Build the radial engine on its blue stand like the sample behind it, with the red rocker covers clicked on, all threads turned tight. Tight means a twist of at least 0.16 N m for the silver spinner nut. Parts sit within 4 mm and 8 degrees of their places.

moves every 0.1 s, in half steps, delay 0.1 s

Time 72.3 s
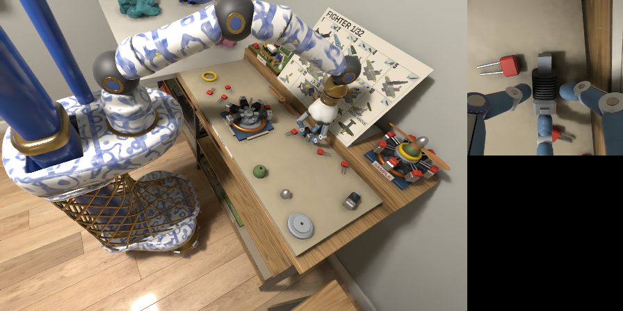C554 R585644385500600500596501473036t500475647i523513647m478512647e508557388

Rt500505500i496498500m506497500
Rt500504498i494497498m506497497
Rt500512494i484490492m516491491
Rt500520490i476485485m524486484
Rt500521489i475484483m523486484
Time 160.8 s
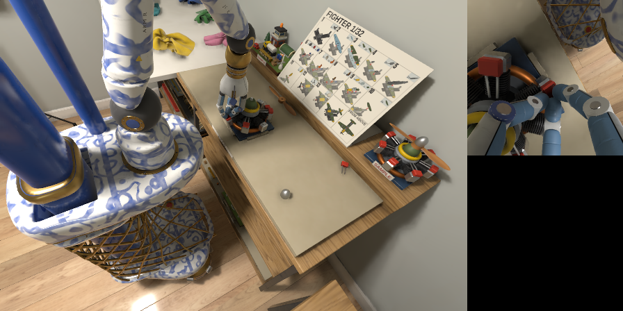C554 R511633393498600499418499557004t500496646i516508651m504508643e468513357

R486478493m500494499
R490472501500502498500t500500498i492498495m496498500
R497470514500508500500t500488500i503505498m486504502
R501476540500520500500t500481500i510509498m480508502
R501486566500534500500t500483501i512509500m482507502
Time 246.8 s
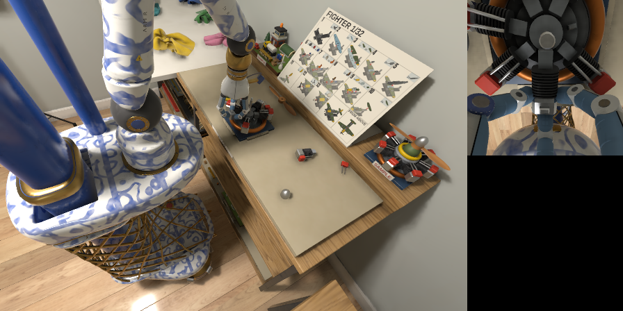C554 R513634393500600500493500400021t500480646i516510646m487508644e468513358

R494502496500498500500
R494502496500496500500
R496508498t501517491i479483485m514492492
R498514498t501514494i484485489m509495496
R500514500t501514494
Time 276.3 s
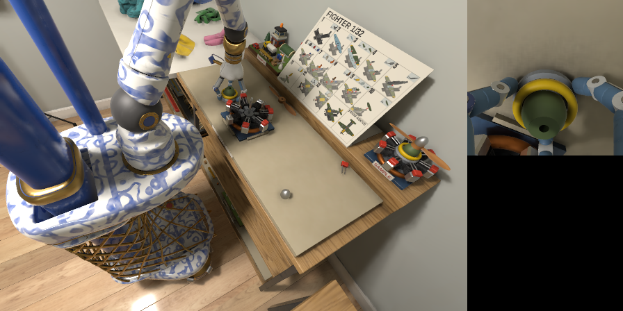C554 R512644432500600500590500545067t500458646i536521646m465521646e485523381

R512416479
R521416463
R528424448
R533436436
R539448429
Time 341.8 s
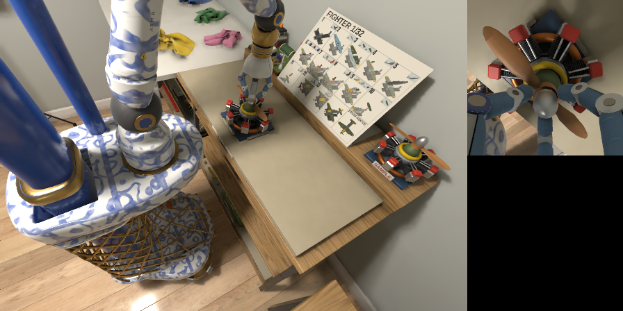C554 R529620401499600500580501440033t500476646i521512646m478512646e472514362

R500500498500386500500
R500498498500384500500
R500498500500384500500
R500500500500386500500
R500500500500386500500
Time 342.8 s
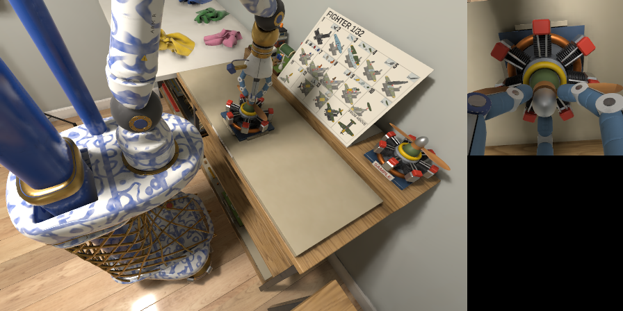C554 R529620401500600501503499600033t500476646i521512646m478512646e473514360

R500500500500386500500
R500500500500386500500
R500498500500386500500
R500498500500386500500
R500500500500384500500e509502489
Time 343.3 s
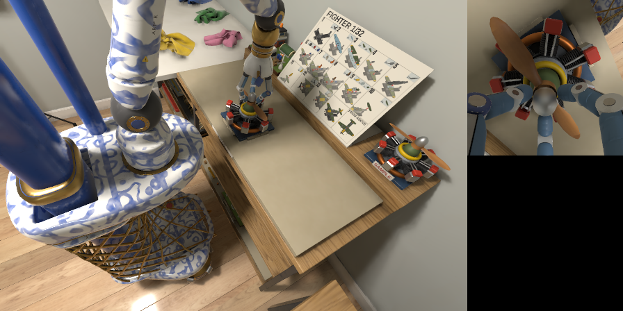C554 R529620401499600500413499549033t500476646i521512646m478512646e474514359

R500500500500384500500
R500500498500394500500t500502500i498499500m502499500
R500500500500434500500t500504500i496498500m503498500
Rm503498500
R500498500500496500500t500504500i496498500m504498500
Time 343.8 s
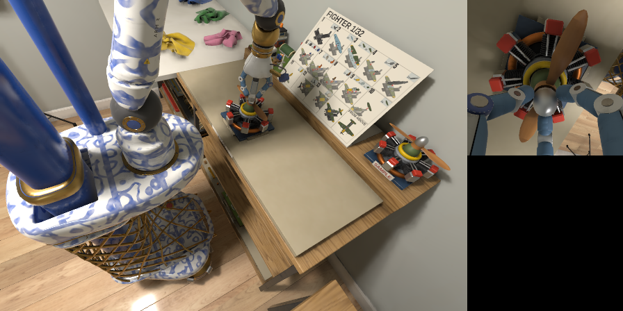C554 R529620401499600500405499469030t500477646i520511646m480512646e476514357

Rt500504500i501500500
Rt500499500i500500499m504498500
Rt500502499i496497498m502499499
Rt500506497i490494496m507496497
R500500500500508500500t500509496i488493495m509495495
R500500500500548500500t500508497
R500500500500592500500
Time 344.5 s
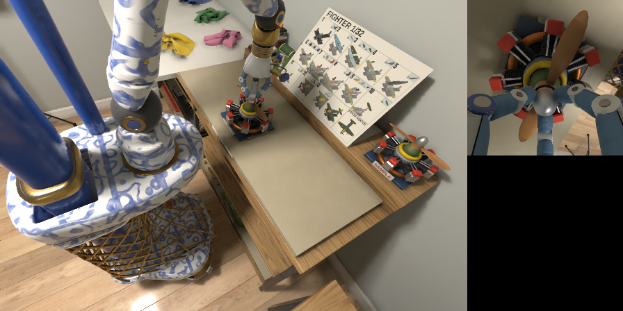C554 R529620401499600500405499470024t500480646i517510646m483510646e476514357

R500500500500612500500t500508497m508494496
R500500500500614500500t500509496i487494494m510493495
R500500500500616500500t500510495i486493493m511492494
R500500500500616500500
R500500500500614500500
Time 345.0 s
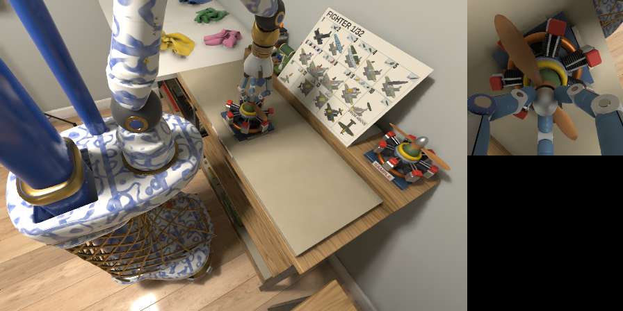C554 R529620401499600500416499554023t500480646i517509646m484510646e475514359

R500500500500614500500t500510496i486493494
R500498500500616500500
R500498500500616500500
R500500500500614500500
R498500500500614500500
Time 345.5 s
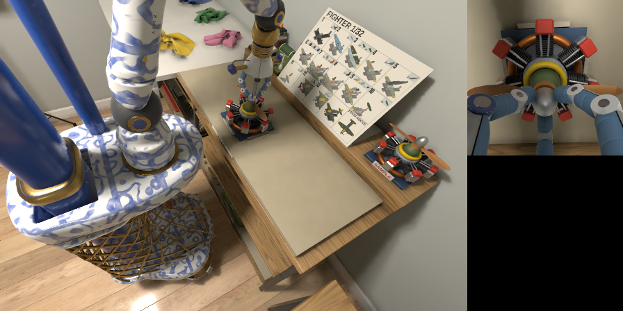C554 R529620401499600500520500598023t500480646i517509646m483509646e474514360

R498500500500616500500
R500500500500616500500
R500500500500614500500
R500500500500614500500
R500500500500614500500
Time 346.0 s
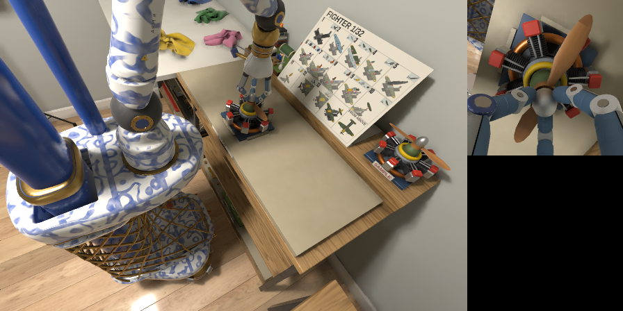C554 R529620401499600500596501528023t500481646i516509646m483510646e473514361

R500500500500614500500
R498500500500616498500i487495494m512491494
R498500500500616498500
R500500500500614500500
R500500500500614500500
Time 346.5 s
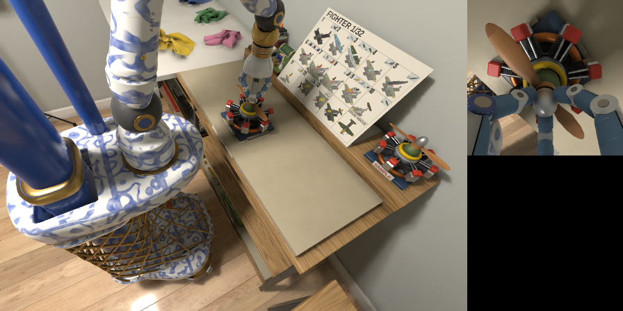C554 R529620401500600500569500428023t500481646i517509646m483510646e472514362

R498500500500614500500
R498500500500614500500
R498500500500616500500m511490493
R500500500500608500500t500507497i490496496m509492495
R500500500500568500500t500503499i496499499m503497499
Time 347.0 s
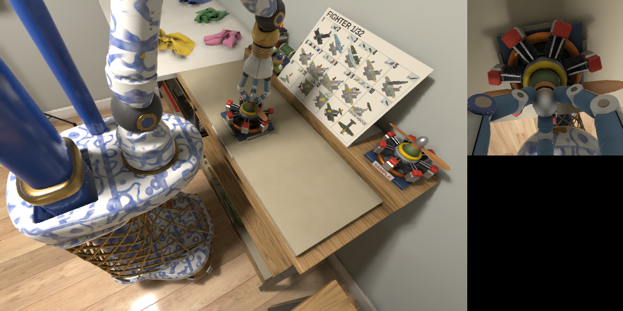C554 R529620401499600500469500405023t500481646i517509646m483510646e472514363

R498500502500528500500t500499500i501500500m500501500
Rt500499500i501501500m499501500
R500500500t500498500i501501500m498501500
Rt500498500i501501500m497501500
Rt500497500i501501499m498501500
Rt500499500
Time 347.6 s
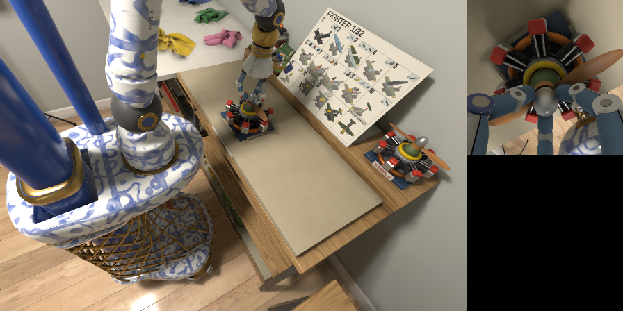C554 R529620401499600500440500420027t500479646i519511647m482511646e471514364

Rt500499500i502501500m499501500
R500500500500492500500t500499500m499501500
R500500500500452500500m499501500
R500498500500408500500t500499500i501501500m499500500
R500498500500388500500
R500500498500386500500
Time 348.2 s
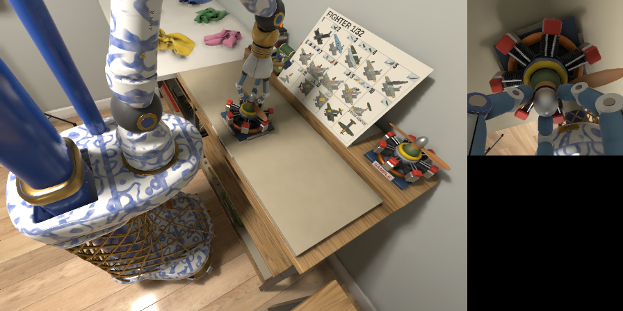C554 R529620401499600500472500404033t500476646i521512647m479512646e472514363

R500500500500386500500
R500500500500384500500
R500500500500384500500
R500500500500384500500
R500500500500386500500
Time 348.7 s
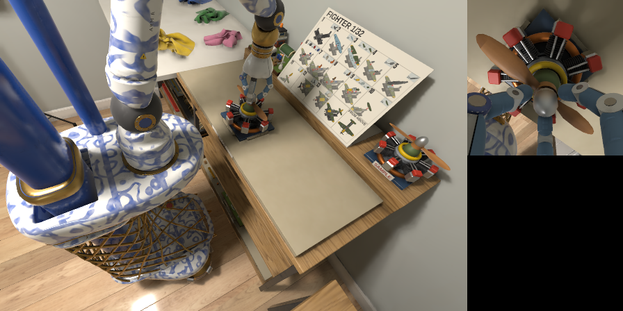C554 R529620401500600500573500431034t500475646i522513646m479512646e472514362

R500500500500386500500
R500498500500384502500
R500498500500384502500
R500500500500386500500
R500500500500386500500
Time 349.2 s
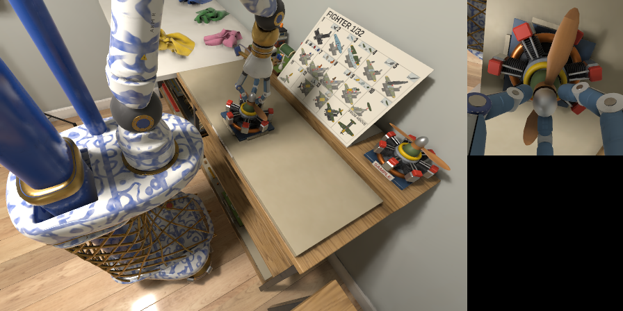C554 R529620401499600500597501522034t500475646i522513646m479512646e473514361

R500500500500384500500
R502500498500384500500
R500500500500386500500
R500500500500386500500
R500500500500384500500
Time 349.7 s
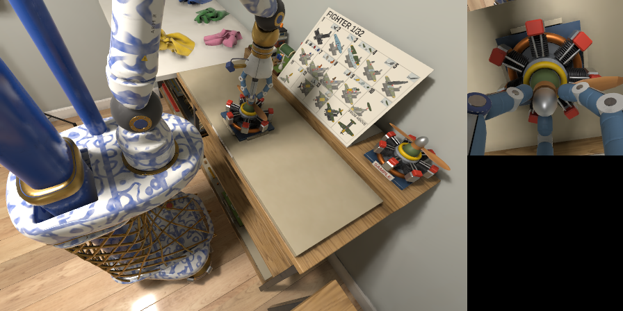C554 R529620401499600500515500599034t500475646i522513646m479512646e474514360

R500500500500384500500
R500500500500386500500
R500500500500386500500
R500498500500384500500
R500498500500384500500
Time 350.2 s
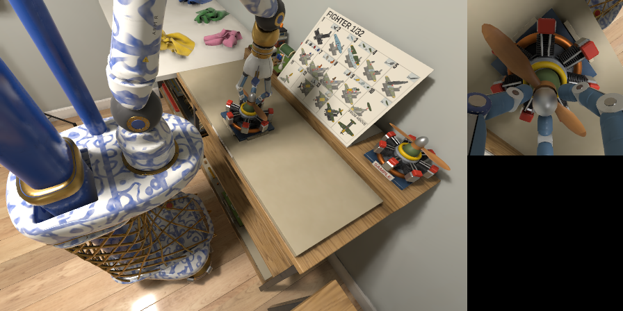C554 R529620401499600500419499559034t500475646i522513646m479512646e475514359

R500500500500386500500
R500500500500394500500t500502500i498499500m502499500e507500488
R500500500500434498500t500504500i496498500m504498500
R500500498500476498500t500504500
R498500500500496500500t500504500i496498500m504498500
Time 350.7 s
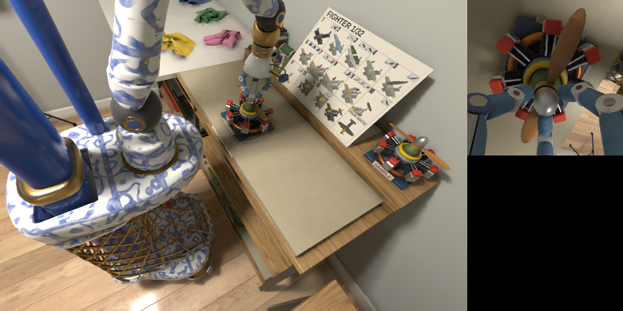C554 R529620401499600500405499469030t500477646i520512646m480511646e476514357

Rt500504500i496498500m504498500
Rt500499500i500499500m504498500
Rt500502499i496498498m503498498
Rt500507497i491495496m508495496
Rt500512495i486492493m512493493
Rm513493493
R500498500500508500500
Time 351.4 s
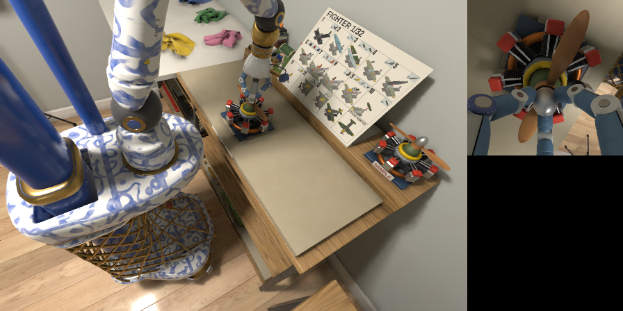C554 R529620401499600500405499468022t500481646i517510646m484509646e476514357

R500498500500548500500
R500500500500592500500m512493494
R500500500500612500500i486493493
R500498498500614500500
R500498498500614500500
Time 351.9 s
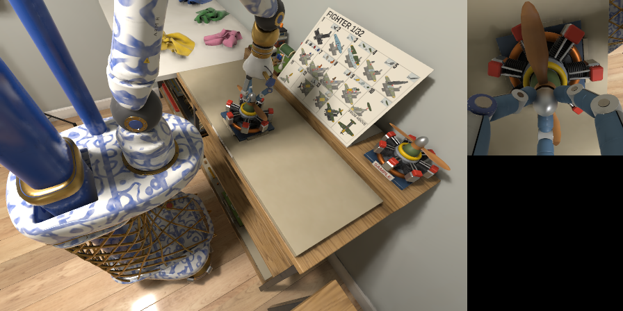C554 R529620401499600500406499535022t500481646i517509646m484509646e475514358

R500500500500616500500
R500500500500616500500
R498498500500616500500
R498498500500616500500
R498500500500614500500
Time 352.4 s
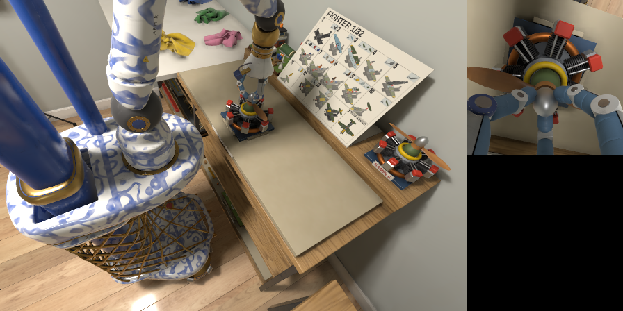C554 R529620401499600500488500599022t500481646i517509646m484509646e474514360

R498500500500614500500
R500498500500616500500
R500498500500616500500
R498500500500616500500m512492493
R498500500502616500500
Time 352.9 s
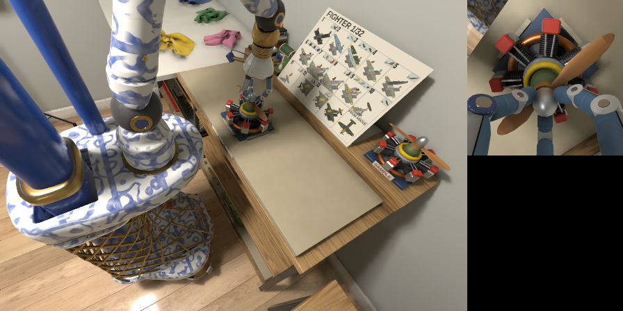C554 R529620401499600500576501565022t500481646i517510646m484509646e474514361

R500498502500614500500
R500498502500614500500
R500500502500616500500
R500498500500616498500
R500498500500614498500
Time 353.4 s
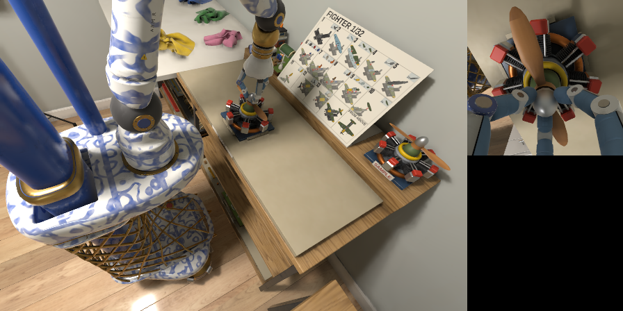C554 R529621401499600500593501463022t500481646i516510646m484509646e473514362

R500500502500614500500
R500500502500616500500
R500498500500616500500
R500498500500616500500
R500500500500616500500
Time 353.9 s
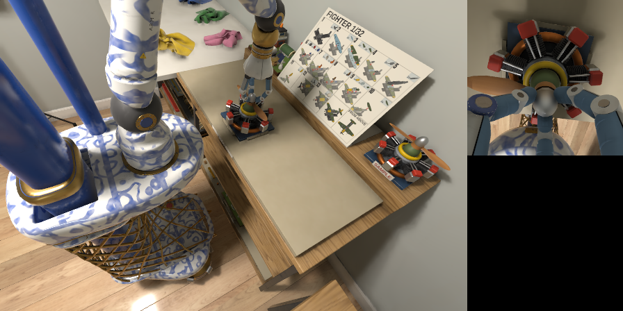C554 R529621401499600500499500400022t500481646i517510646m484509646e472514363

R500500500500608500500t500507497i491494495m509494495
R500498500500568500500t500502499i497498499m503498499
R500498500500526500500t500499500i500501500m499500500
Rt500499500i501501500m499500500
Rt500498500i501501500m498501500
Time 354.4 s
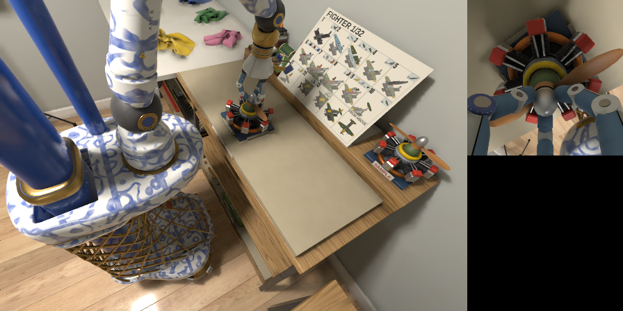C554 R529620401499600500439500421025t500480646i518510647m483510646e472514364

R500500500500500500500t500498500i502501500m498501500
Rt500497500i502502500m497501500
Rm498501500
Rm498501500
Rt500499500i501500500
R500500500500492500500i501500500m499501500
R500500500500452500500
R500500500500408500500
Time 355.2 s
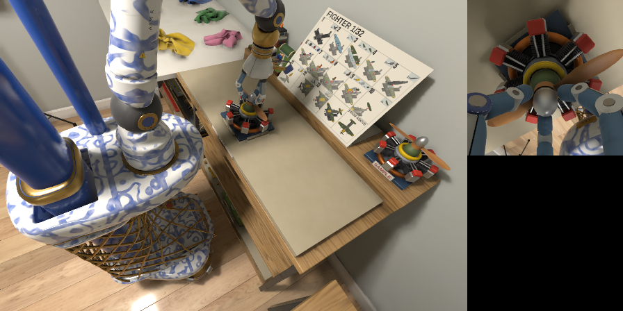C554 R529621401499600500441500419033t500476646i521512647m479512646e472514364

R500500500500388500500
R500500500500386498500
R500498500500386500500
R500498500500384500500
R500500500500384500500
